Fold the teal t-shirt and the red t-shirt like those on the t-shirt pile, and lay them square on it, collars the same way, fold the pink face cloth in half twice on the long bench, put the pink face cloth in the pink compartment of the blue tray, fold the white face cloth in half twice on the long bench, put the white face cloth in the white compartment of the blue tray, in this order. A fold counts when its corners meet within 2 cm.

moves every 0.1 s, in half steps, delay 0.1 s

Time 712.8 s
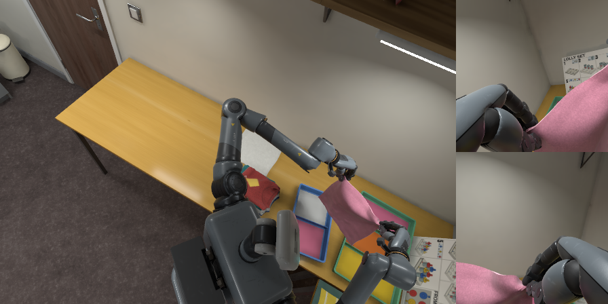C559 R667724307497581559588473540000t515548620i524555625m506553624r487549621e615762222 L646730358528594479405524480000t516460623i524447623m506450625r487452621e527696405

R502504493504502501500 L501486496515490499500
R502504495 L501488497513492500500
R503506497 L503488501511494500500
L502492499508494499500
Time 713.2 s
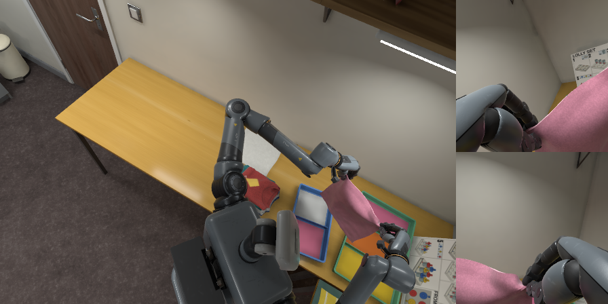C559 R668725306498579561588473539000t515548620i524555624m506553624r487549621e613763221 L647726358530595491407527476000t516460623i524447623m506450625r487452621e531696405

R502500499502500499500 L501496497504496501500
hold
hold
L498498501
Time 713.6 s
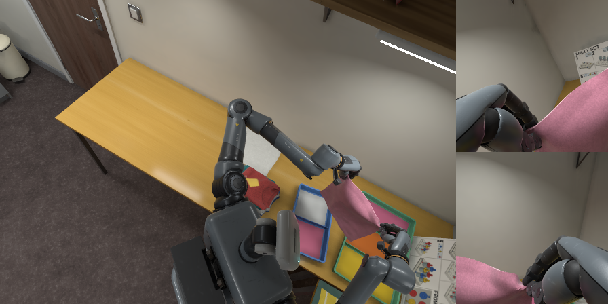C559 R668725306498579561588472539000t515548620i524555624m506553624r487549621e612764221 L647726357530595494407528475000t516460623i524447623m506450625r487452621e533695405

hold
hold
hold
hold
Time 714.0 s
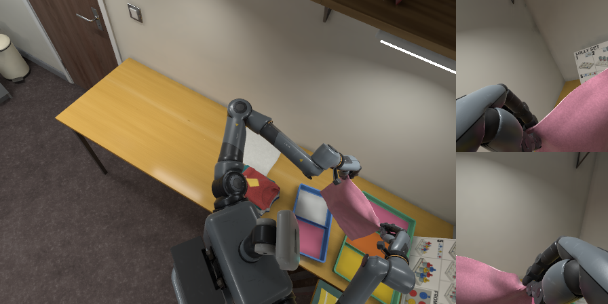C559 R668725306498579561588472539000t515548620i524555624m506553624r487549621e612764221 L647726358530595494407528475000t516460623i524447623m506450625r487452621e533695405

hold
hold
hold
B500500499
B499500494
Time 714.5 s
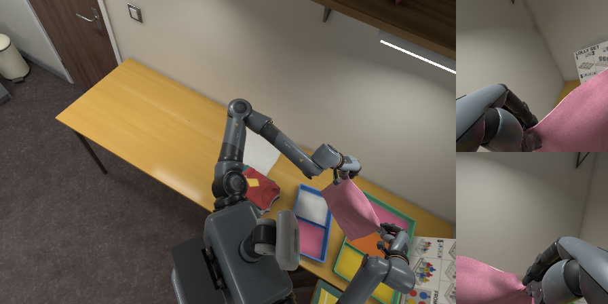C559 R668725306498579561588472539000t515548620i524555624m506553624r487549621e612764221 L647726358530595494407528475000t516460623i524447623m506450625r487452621e533695405

B498500483
B496500469
R500500494 L501500496502500499500 B495500455
L502498493 B494500445
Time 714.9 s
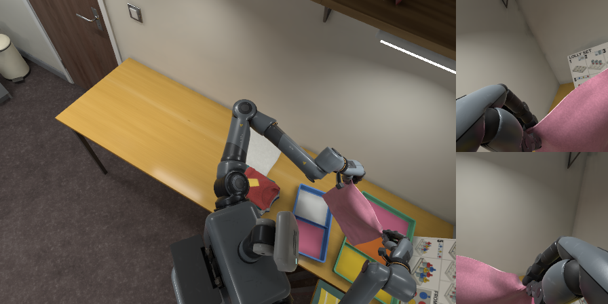C559 R669725297502579561590472533000t515548620i524555624m506553624r487549621e609764216 L650726350530595492406528480000t516460623i524447623m506450625r487452621e537695404

B492500437
L501500496 B491501431
R497498499 B491501426
R497498499500502500500 B491501422
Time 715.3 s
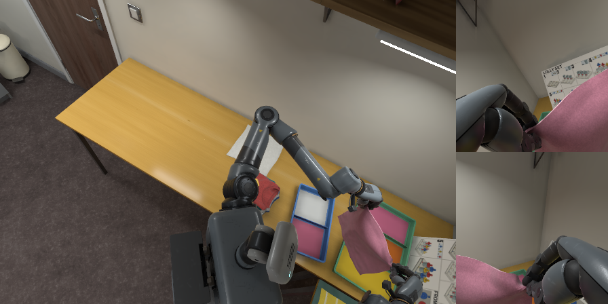C559 R668726268513579560595472515000t515548620i524555624m506553624r487549621e594764201 L660726323528595487404528499000t516460623i524447623m506450625r487452621e558696399

B490501422
R499500498 B490501423
Ri499484492r500499500 B491501426
Rm500489495 B492501432
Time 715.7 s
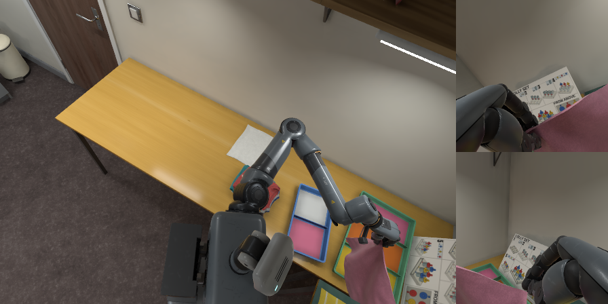C559 R658726234527579555596472493000t515550619i524549622m506554624r487549621e572764186 L663726290524595482406528521000t516460623i524447624m506450625r487452621e582696387

Rt507524485 B492501440
R501500504i499484492r500503500 B493500450
B495500461
L501498504 B497500472
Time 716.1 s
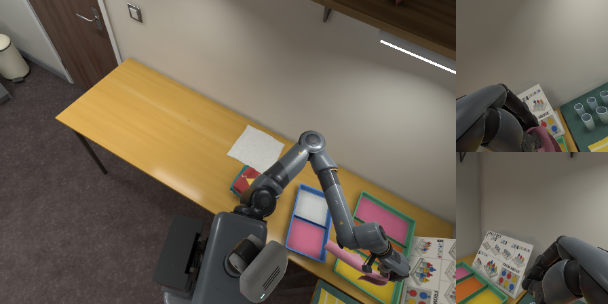C559 R646725211536579550593472476000t514550619i524549623m506554624r487550621e551764178 L661726265521595478411528537000t516460623i524447624m506450625r487452621e598696373

Rt507525485 B498500484
R504500505500498500500 L502500506 B497500495
B491500501
B480500501
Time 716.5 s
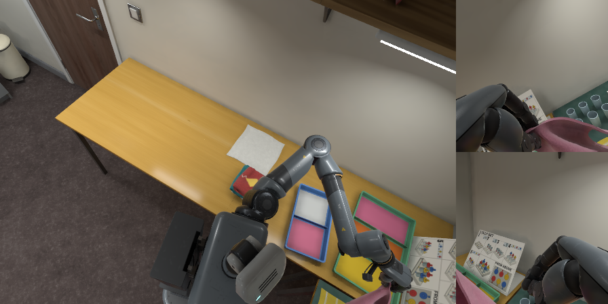C559 R643726206538579549592472473000t514550619i524549623m506554624r487551621e545764177 L659726260520595477413528540000t516460623i524447624m506450625r487452621e602696369

B468500500
B458500500
B449500500
B442500500
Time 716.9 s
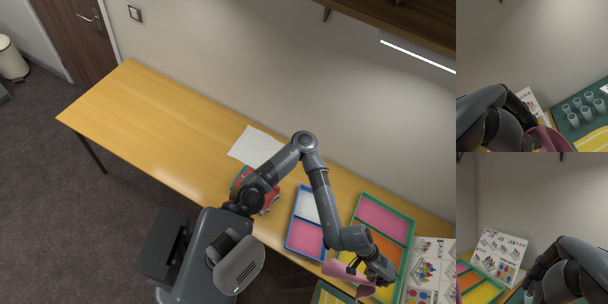C559 R629726211538579549592472473000t514550619i524549623m506554624r487551621e533764180 L645726264520595477413528540000t516460623i524447624m506450625r487452621e590695373

B437500499
B434500499
B433500499
B434500499
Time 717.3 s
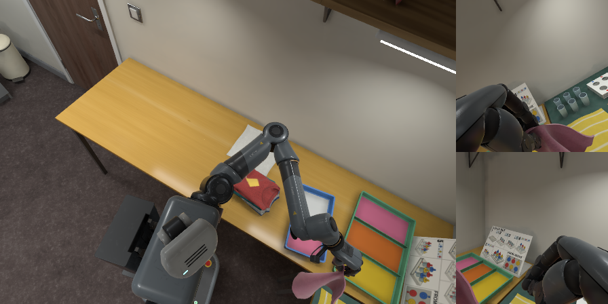C559 R602726218538579548592472473000t514550619i524549623m506554624r487551621e508764188 L619726272520595477413528540000t516460623i524447624m506450625r487452621e565695380

B438500499
B443500499
B451500500
B460500500
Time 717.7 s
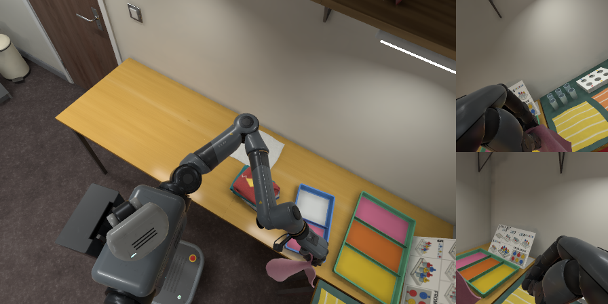C559 R576725225538579548592472473000t514550619i524549623m506554624r487551621e482764195 L593725279520595477413528540000t516460623i524447624m506450625r487452621e539695388

B471500500
B482500500
hold
R508504497 B499500504
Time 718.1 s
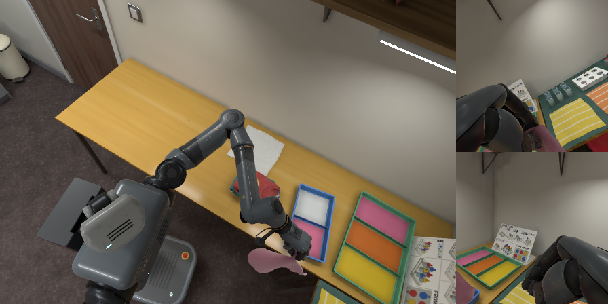C559 R566725229538579548592472473000t514550619i524549623m506554624r487551621e469764199 L582725282520595477413528540000t516460623i524447624m506450625r487452621e527695391

B500500511
B500500521
B500500530
R496496506 L496496506 B500500538
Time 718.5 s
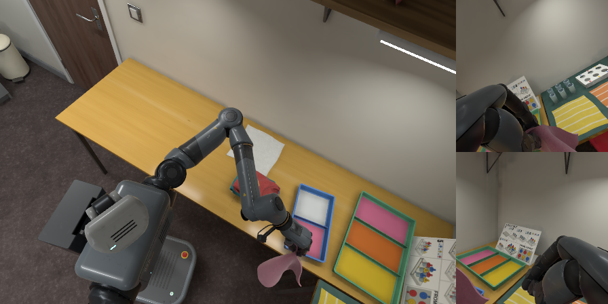C559 R569726233536579550593472477000t514550619i524549623m506554624r487551621e471764200 L584726287521595478411528537000t516460623i524447624m506450625r487452621e524696394

B499500544
B499500550
B499500556
L499500503 B500500562
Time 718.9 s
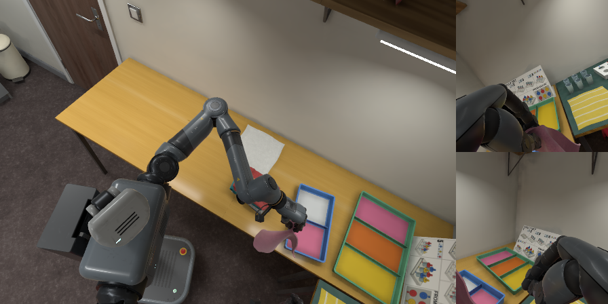C559 R576725252529579554595472489000t514550619i524549623m506554624r487551621e483764205 L583726308524595481407528525000t516460623i524447624m506450625r487452621e510695404

R499500503 B499500568
B499500572
B499500577
R498498501 B499500580
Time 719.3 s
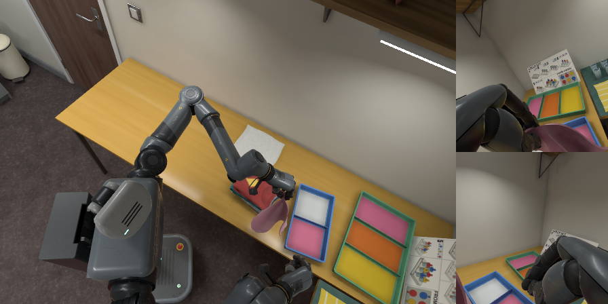C559 R582726282517579559596472509000t514550619i524549623m506554624r487551621e500764216 L577726338527595486404528505000t516460623i524447623m506450625r487452621e487695417

B499500583
R498498501 L498498501500498500500 B499500584
B499500585
B499500585
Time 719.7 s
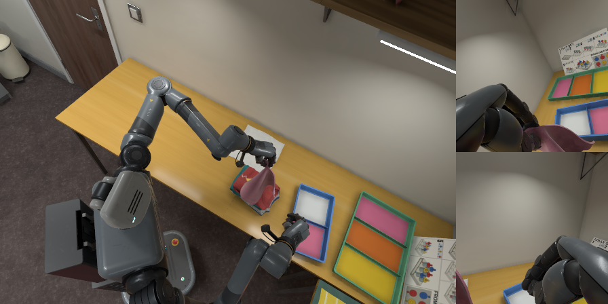C559 R581725318502579561591472532000t514550619i524549623m506554624r487551621e517764234 L563726371530595493406528481000t516460623i524447623m506450625r487452621e456695425

B499500585
B499500584
B499500582
B499500578
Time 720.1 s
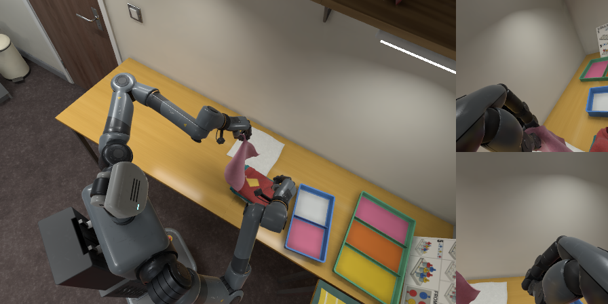C559 R570725353487579560580472554000t514550619i524549623m506554624r487551621e529764256 L540726400531595500413528458000t516460623i524447623m506450625r487452621e423695426

L499500498 B499500574
B499500570
B499500565
B499500559
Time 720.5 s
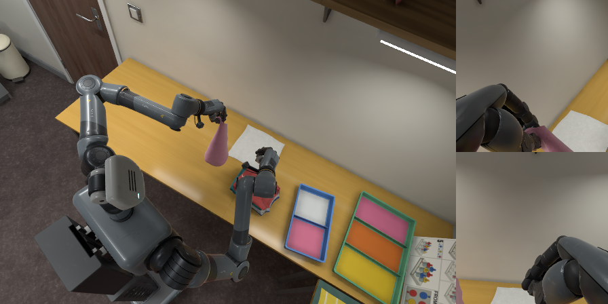C559 R554725381474579556566472570000t514550619i524549623m506554624r487551621e536764277 L514726420530595507425528441000t516460622i524447623m506450625r487452621e394695420

B499500552
R501500497 B499500546
B499500539
L503498497 B500500531
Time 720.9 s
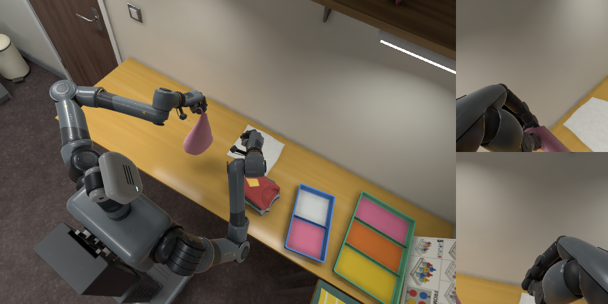C559 R540725397466579551555472579000t514550619i524549623m506554624r487551621e537764293 L494726430528595511434528430000t516460622i524448623m506450625r487452621e374695411

B500500523
R504500499 B500500515
L504500499 B500500507
R503500497
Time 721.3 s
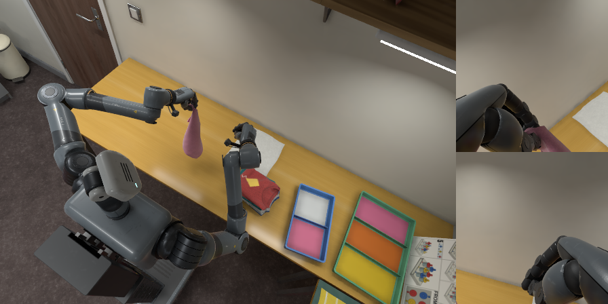C559 R533725404463579549550472582000t514550619i524549623m506554624r487551621e537764301 L486726433528595513439528426000t516460622i524448623m506450625r487452621e366695406

L502500499
hold
L500500500500502500500
hold
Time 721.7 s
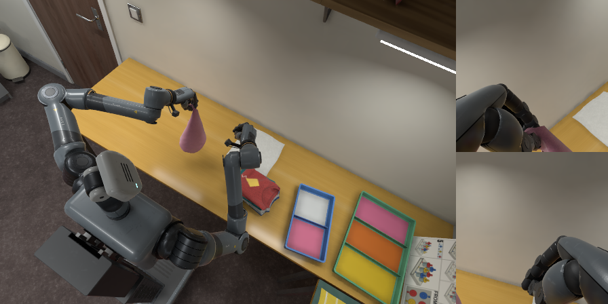C559 R534725403463579549550472582000t514550619i524549623m506554624r487551621e537764301 L486726433528595513439528426000t516460622i524448623m506450625r487452621e366696406

hold
hold
hold
hold
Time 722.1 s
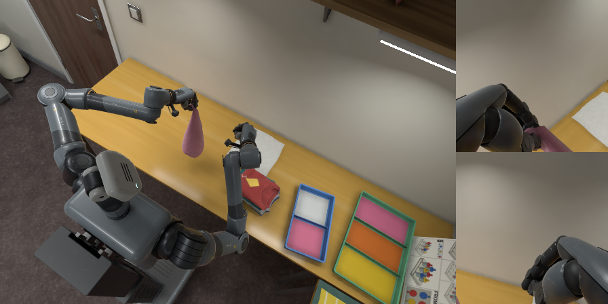C559 R534725403463579549550472582000t514550619i524549623m506554624r487551621e537764301 L486726433528595513438528426000t516460622i524448623m506450625r487452621e366696406

hold
hold
hold
hold
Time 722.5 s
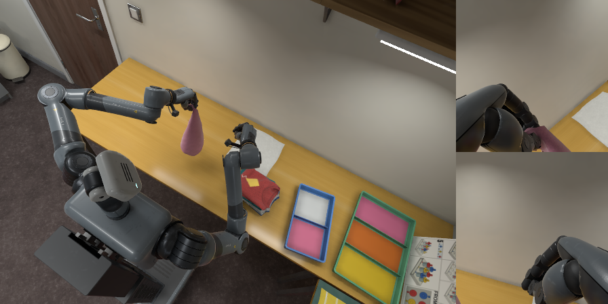C559 R534725403463579549550472582000t514550619i524549623m506554624r487551621e537764301 L486726433528595513438528426000t516460622i524448623m506450625r487452621e366696406

hold
hold
hold
hold
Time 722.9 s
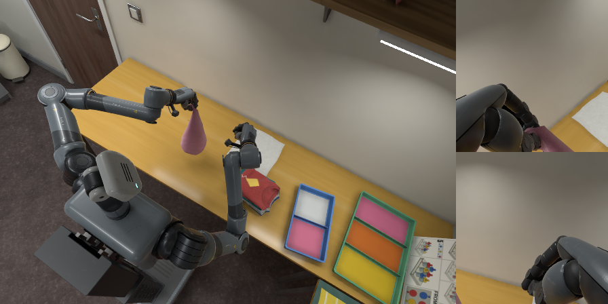C559 R534725403463579549550472582000t514550619i524549623m506554624r487551621e537764301 L486726433528595513438528426000t516460622i524448623m506450625r487452621e366696406

hold
hold
hold
hold
